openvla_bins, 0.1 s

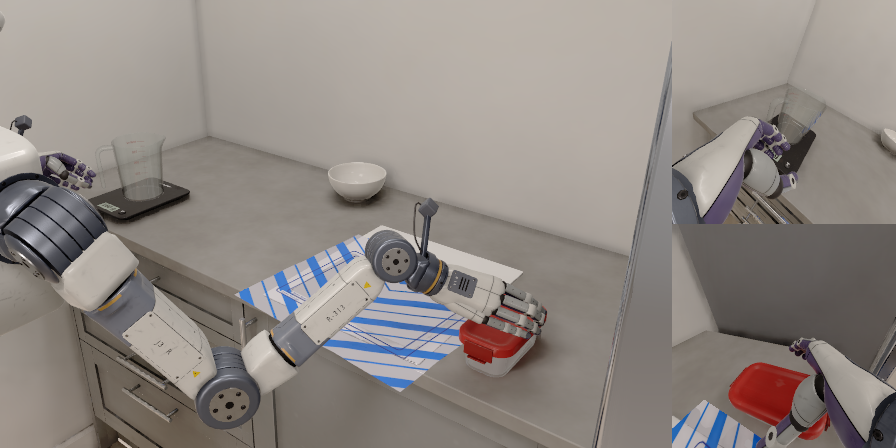R 266 138 1143, 49 47 73, 80 10 -59, 96, tips 16 -27 115, 21 120 115, 4 121 116, -12 122 113, -28 116 94. L -567 -102 1585, 81 44 39, 20 42 -88, 34, tips 15 -22 124, 21 -71 126, 4 -72 125, -13 -72 122, -28 -73 109. Base. Camera 714, -1 -90 -43

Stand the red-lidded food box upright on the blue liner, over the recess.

129 135 133 128 128 128 255 128 131 129 128 126 129 128 126 128 128 128 128 128 128 128 128 128 128 128 128 128 91 128 128 128 128 128 128 128 128 128 128 128 128 128 128 128 128 128 128
